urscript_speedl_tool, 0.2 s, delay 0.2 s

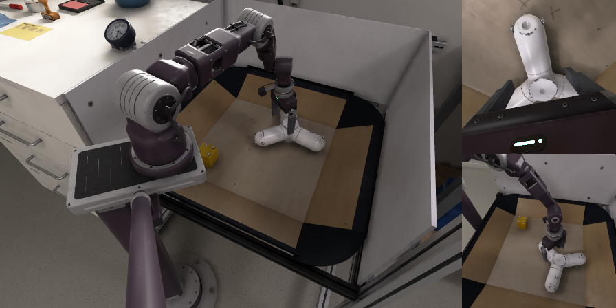R 207 682 784, 13 99 5, -39 0 92, 110. Camera 785, 0 74 67, 100 0 0

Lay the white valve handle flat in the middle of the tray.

speedl(in_tool([0.027, -0.003, 0.154, 0.00, 0.00, 0.00]), a=5)
rq_move(0)
